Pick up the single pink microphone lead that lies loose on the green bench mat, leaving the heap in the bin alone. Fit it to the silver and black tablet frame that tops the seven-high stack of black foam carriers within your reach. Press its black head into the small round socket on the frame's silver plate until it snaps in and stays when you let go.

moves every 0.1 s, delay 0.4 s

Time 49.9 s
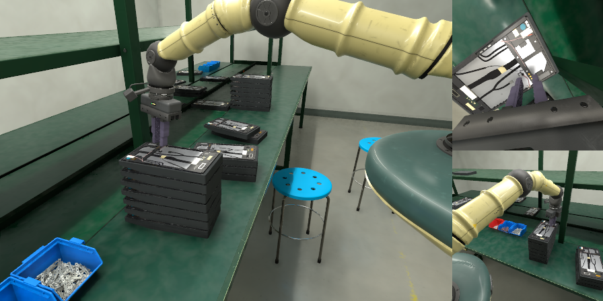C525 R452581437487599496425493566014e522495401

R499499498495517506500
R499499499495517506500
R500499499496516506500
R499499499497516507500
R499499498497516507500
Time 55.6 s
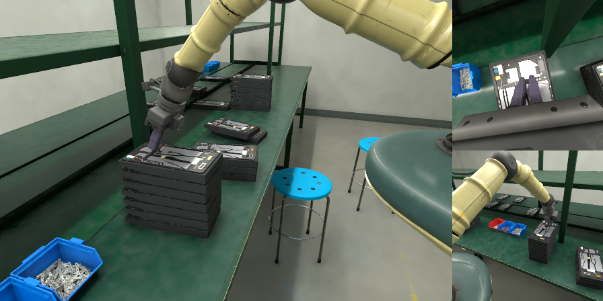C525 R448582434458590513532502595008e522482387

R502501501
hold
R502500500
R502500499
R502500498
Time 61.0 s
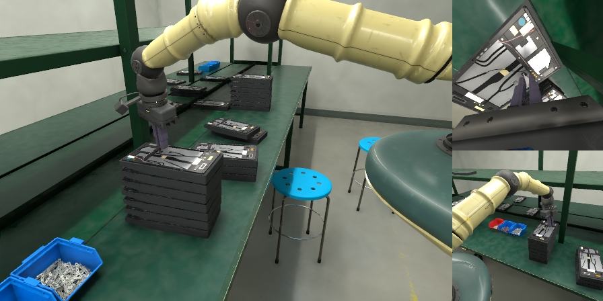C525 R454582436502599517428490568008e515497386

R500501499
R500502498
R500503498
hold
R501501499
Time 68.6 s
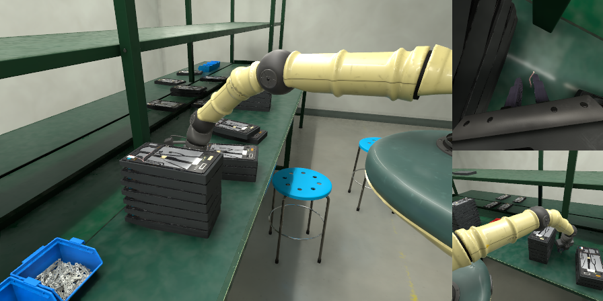C525 R464629455472595489463499593015e528528417

R500503500
R500503500
R500502501
R501502500
R500502500
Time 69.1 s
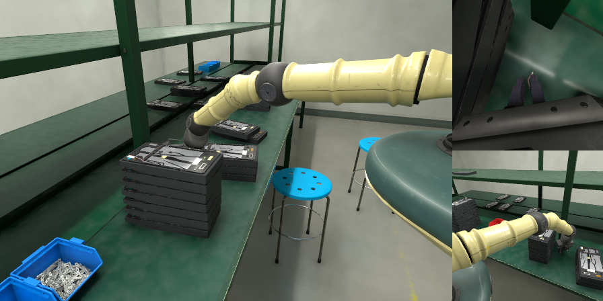C525 R464631456476597491463500593015e528534415

R500502500
R500500500
hold
hold
hold
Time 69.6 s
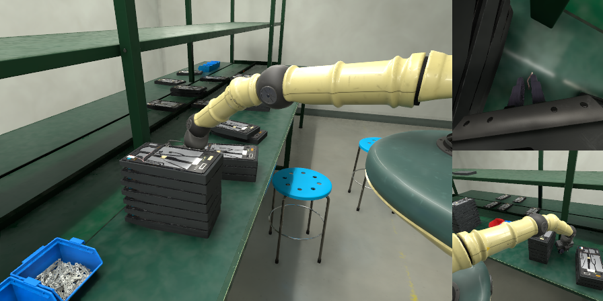C525 R464632456476597491463500593015e528536416

hold
hold
hold
R500501499500500500497
R499501499
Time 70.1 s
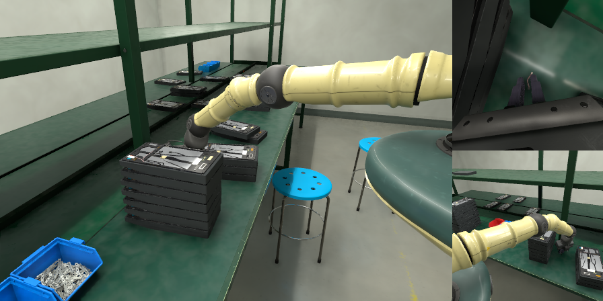C525 R464632456476597491463500593015e528536416

R499501499500500500497
hold
R499501499500500500497
hold
R500501500
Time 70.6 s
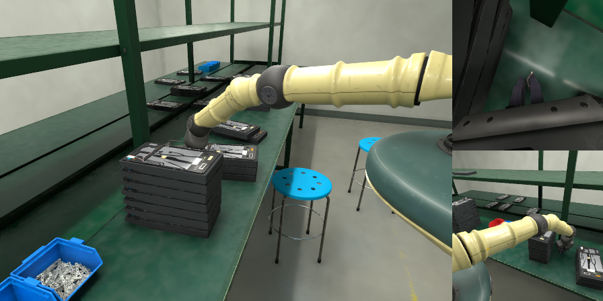C525 R464632456476597491463500593007e528536416

R501501501
hold
R501499500
R500497500
R500493500
R500492500
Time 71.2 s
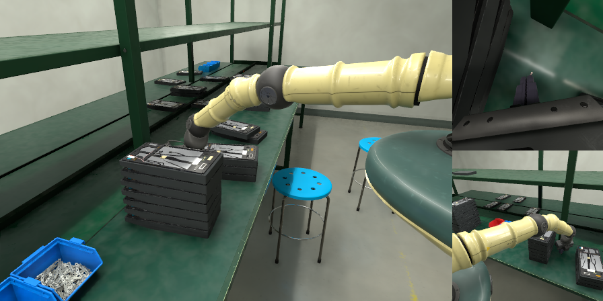C525 R464632456476597491463500593002e528536415

R500494500
hold
hold
hold
R512499498500504500500
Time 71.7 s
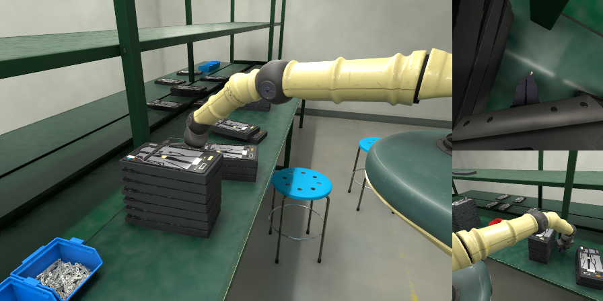C525 R464630456476597491463500593002e528533416

R525499496500508500500
R533498495500511501500
R537499494500512500500
R539498493500513500500
R540498492500513500500
R539498492500512499500
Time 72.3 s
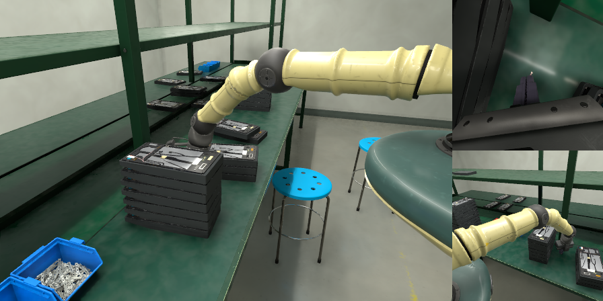C525 R469630456475597492469500595002e527524416

R536500494500511499500
R529502496500509500500
R521503497499506500500
R511505498499503500500
R504508499
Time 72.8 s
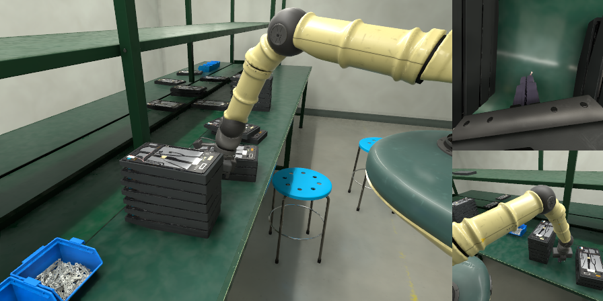C525 R490629452474596499492499600002e534506422

hold
R500502500500500500511
R499500499
hold
hold
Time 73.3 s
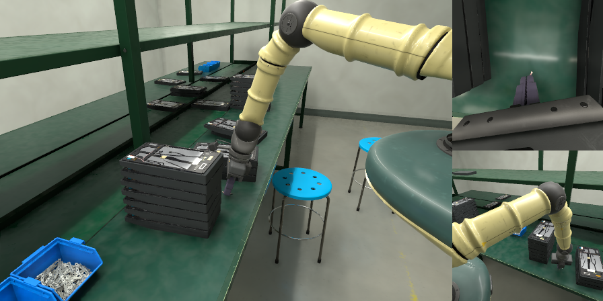C525 R499631451473596501502500600002e541504428

R500499500500500500518
R501496500
R501493500500500500519
R500492500500495500500
R500493500500487499500
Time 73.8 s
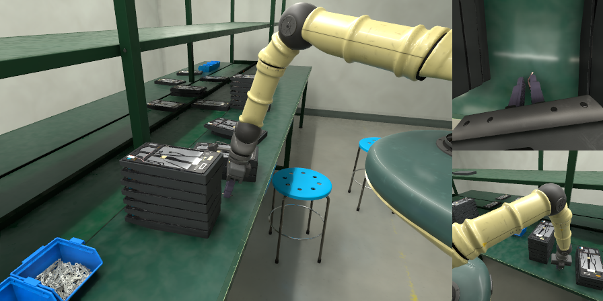C525 R499632451473596501502500600013e540504428

R499494500500482499500
R499494499500480500500
R500494499500481500500
R500494500500481500500
R499495500500481500500
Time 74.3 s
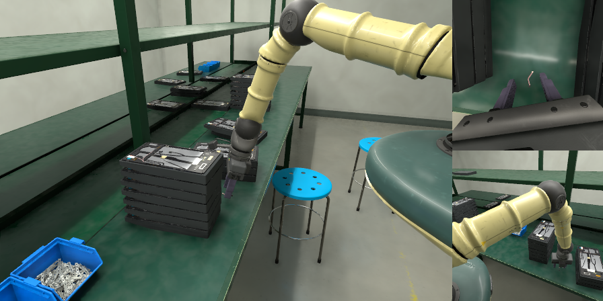C525 R499629451474597498493500600050e540502427

R499497500500481500500
R500499500500481500500
R501500500500481500500
R500501500500481500500
R500502499500481500500
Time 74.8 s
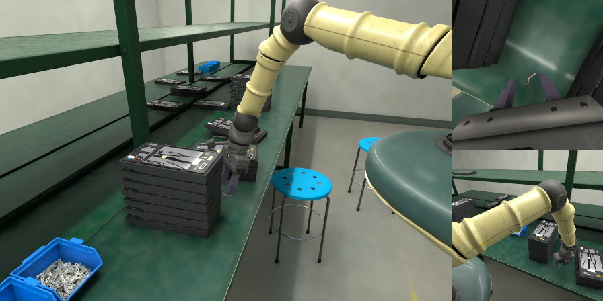C525 R499626450477597489458500591050e541502428

R500503499500481500500
R500504500500481500500
R501505500500481500500
R501505500500482500500
R500503501500487500500
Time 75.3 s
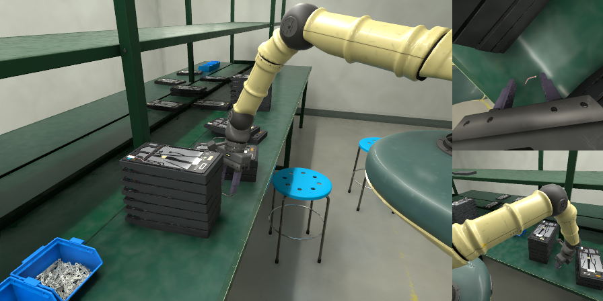C525 R499627450482597482428500570050e541505429

R500501500
hold
hold
hold
R500500500500500500497
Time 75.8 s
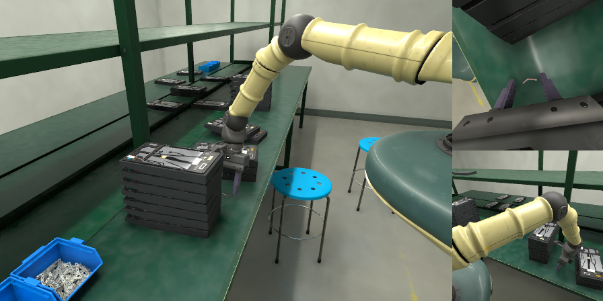C525 R499629450489597477410500543050e541510430

R500502500500498500500
R500505500500497500500
R500506500500497500500
R501505500
R501503500
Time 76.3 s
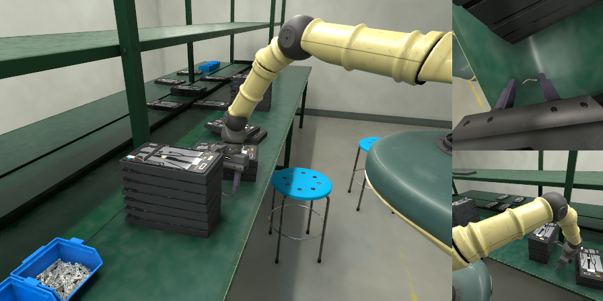C525 R499629450489597477409500542047e541510430

R500502500500500500503
R500502500
R500502500500500500497
R500502500
R500502500
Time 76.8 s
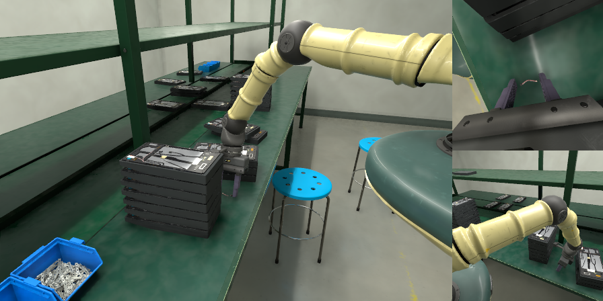C525 R499632450490597477408500539048e541513430

R500500500
hold
hold
hold
R500500500500500500503
hold
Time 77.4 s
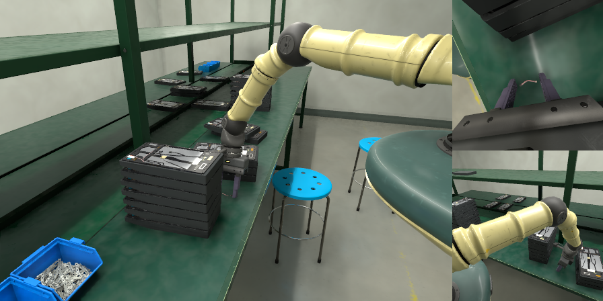C525 R499632450490597476408500539047e541514430

R500500500500500500497
hold
hold
R500501499500500500497
hold
R500501499500500500497
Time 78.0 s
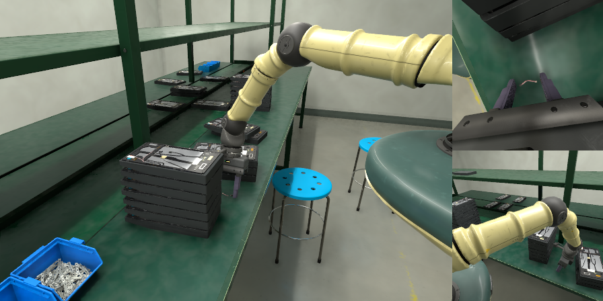C525 R499632450490597476408500539048e541514430

hold
R500501500500500500497
hold
R500501500500500500497
hold
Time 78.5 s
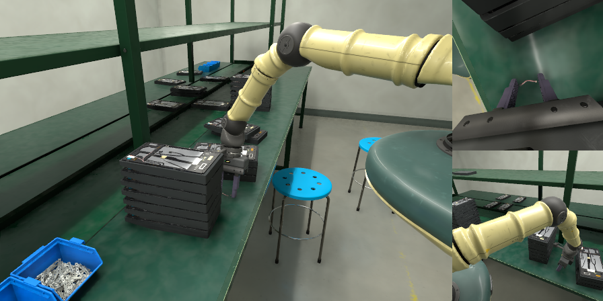C525 R499632450490597477408500539041e541514430

R500501500500500500497
hold
hold
hold
R500500499
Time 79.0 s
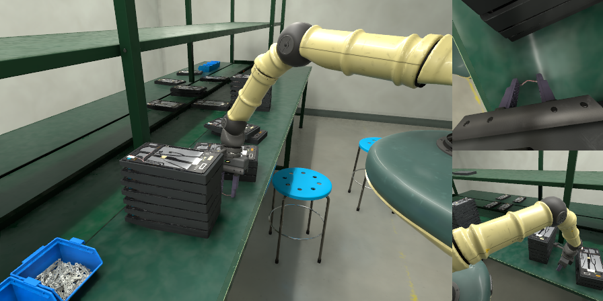C525 R499632450490597477408500539036e541514430

R500497499
R500491500
R500484501
R500483500
R501489499
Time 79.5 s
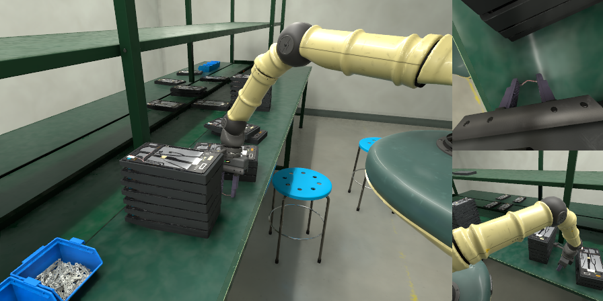C525 R499632450490597477408500539036e540514430

hold
hold
hold
hold
hold
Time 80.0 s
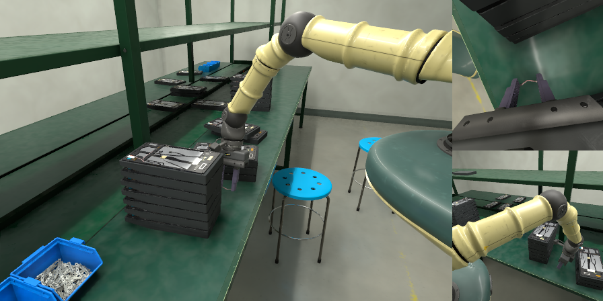C525 R499626450490597477408500539036e541508429

R498500500
R498500500
hold
hold
R501481501500505500500
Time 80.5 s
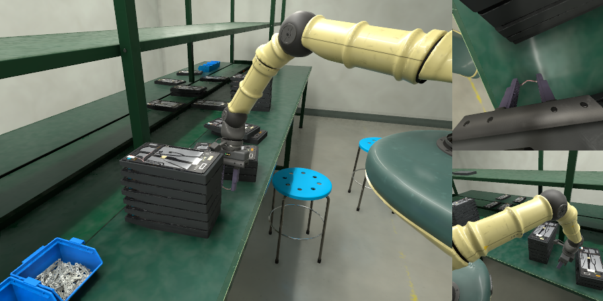C525 R499626450490597477408500539036e541509429

R500462501500510500500
R499449500500513501500
R499447499499515500500
R499445500499516500500
R499445500500515500500
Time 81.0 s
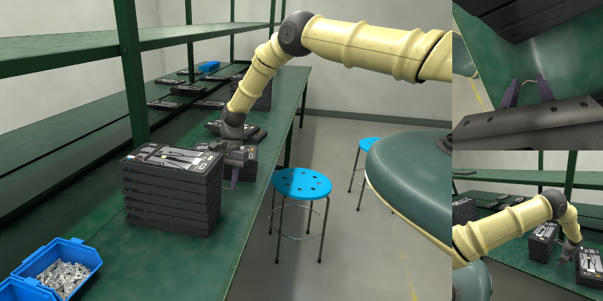C525 R498624450490597477409500541036e541506429

R499444501500515500500
R498446501500516500500
R493455499500517500500
R486465496500518500500
R479477494500519500500
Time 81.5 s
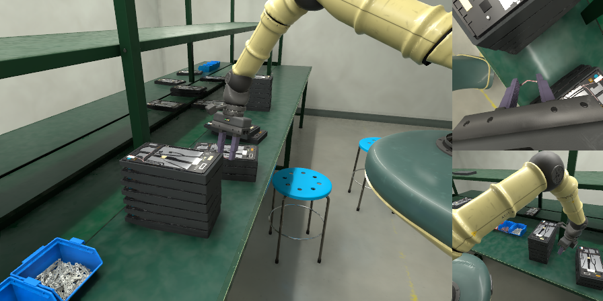C525 R498595451483597481423499564036e546481422

R475486493500519500500
R472494492501519500500
R471498491501519500500
R470501491501519501500
R470502491501518501500
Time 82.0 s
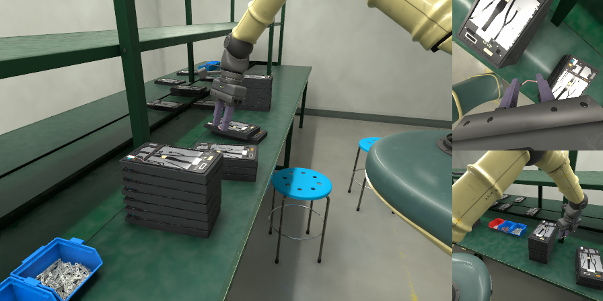C525 R491573449477597488452499588036e545467409

R470501492502518500500
R471500491502519500500
R470500490501519500500
R471500491501519500500
R471501489501519500500
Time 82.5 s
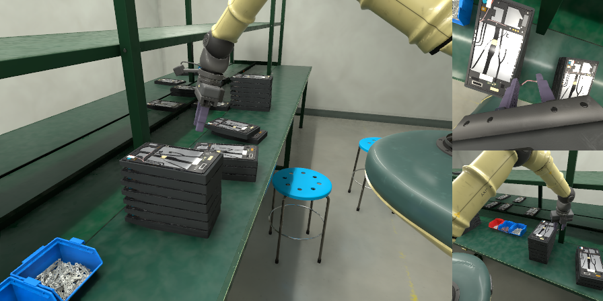C525 R477572445474596497482498598036e537469401

R472503490502519500500
R477512495501516500500
R483519497501511501500
R492519499501506501500
R498515500
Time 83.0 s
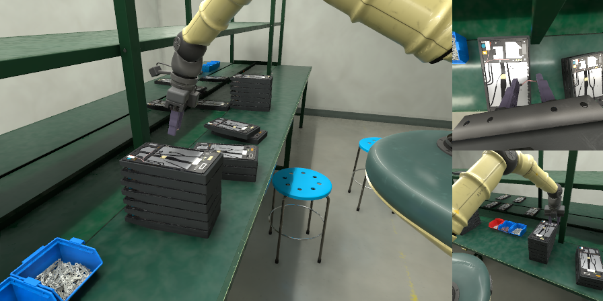C525 R461572439475597509517496598036e525477388

R500508500500500500500
hold
R500500499
hold
hold
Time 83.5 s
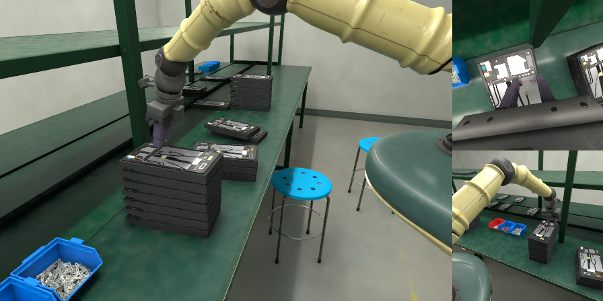C525 R453581438477596514535494594036e518487383

hold
hold
hold
R501499500
R502499500
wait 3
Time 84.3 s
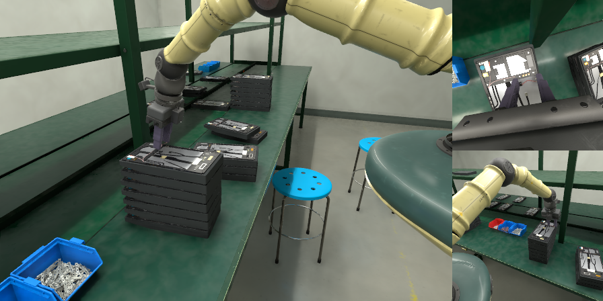C525 R453581438477596514534494594036e518487383

R500502500
R500503499
R500503499
R501502499
R500502500
R499502500
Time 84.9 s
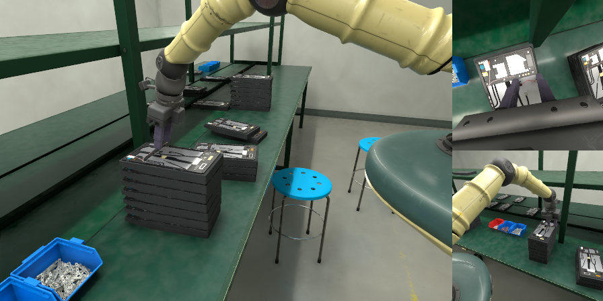C525 R453582438477596514534494594036e518487383

hold
hold
hold
hold
hold
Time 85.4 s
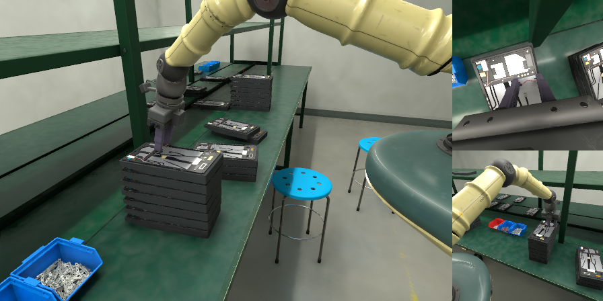C525 R454583438477596514534494594036e518488384

hold
hold
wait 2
R502500501
hold
hold
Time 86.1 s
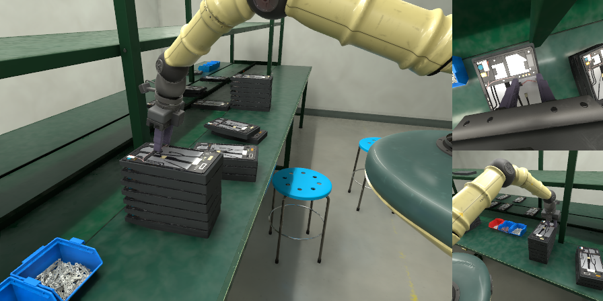C525 R453583437477596514534494594036e518488384

hold
R500499500
hold
hold
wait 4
R501499499
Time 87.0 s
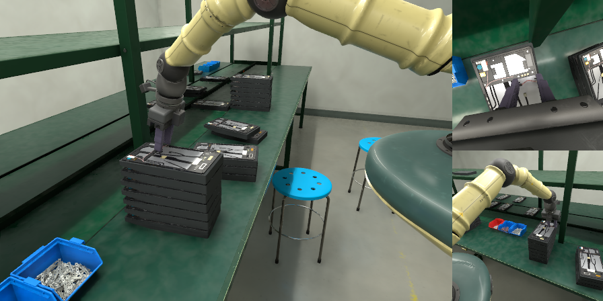C525 R454583438477596514534494594036e518487384

hold
R500500502
hold
hold
hold
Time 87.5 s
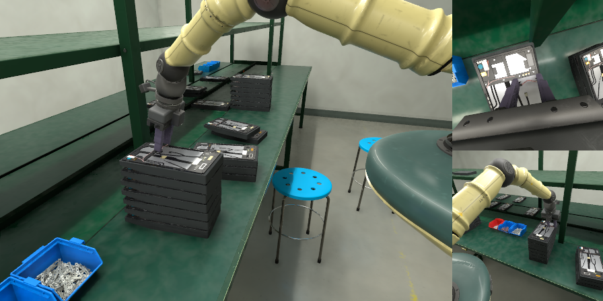C525 R454583437477596514534494594036e518487383

R500500500
hold
R499500499
R499500498
hold
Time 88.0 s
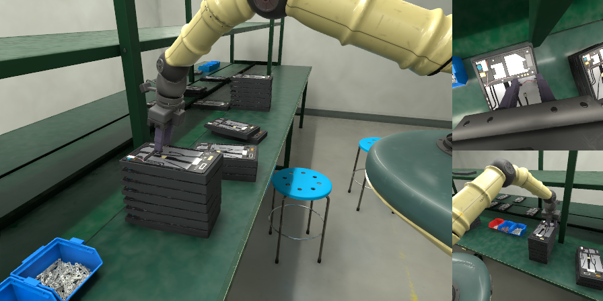C525 R454583438477596514534494594036e518488384

hold
R500499500
hold
hold
hold
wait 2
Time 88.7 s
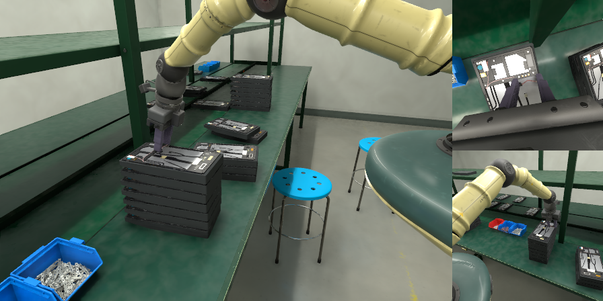C525 R453583438477596514534494594036e518488384

hold
hold
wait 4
R500500500
R499500500
hold
